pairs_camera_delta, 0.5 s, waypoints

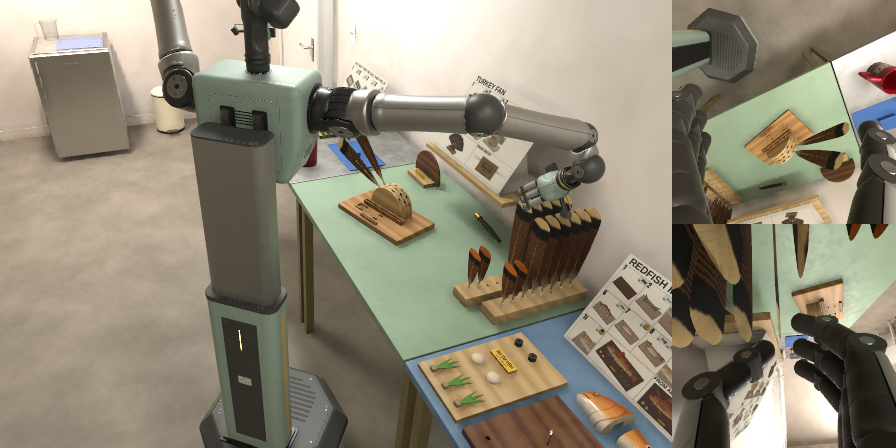R 561 -72 1545, -27 28 92, -93 18 -33, 15, tips 0 -17 145, 23 15 147, 0 15 146, -23 15 146. L -256 -544 1854, -1 84 54, 17 -53 83, 126, tips 0 76 145, 23 -74 147, 0 -74 147, -23 -74 147. Base. Camera 1120, 1 -84 -54

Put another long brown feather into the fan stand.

R: position x=-1 y=+29 z=+19 rotation rx=+0.0 ry=-0.5 rz=-0.2 grip=-1 thumb thumb_x=+0 thumb_y=+0 thumb_z=+0 index index_x=+0 index_y=+0 index_z=+0 middle middle_x=+0 middle_y=+1 middle_z=+0 ring ring_x=+0 ring_y=+1 ring_z=+0 | L: position x=+0 y=+0 z=+0 rotation rx=+0.0 ry=+0.0 rz=-0.1 | base forward=+0 left=+0 turn_left=+0.0
